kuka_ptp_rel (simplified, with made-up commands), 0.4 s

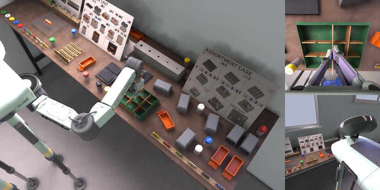R joints 87 100 -82 99 -78 96 13, 637 -299 72, 0 0 -100, 1 -100 0, 2. Torso joints 586. Base. Camera 127 -807 1143, 41 37 -83, 67 -74 0

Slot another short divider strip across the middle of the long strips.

PTP_REL {A1 -0.03, A2 -0.27, A3 -0.35, A4 0.12, A5 -0.32, A6 -0.32, A7 0.06}
GRIP(0.0)
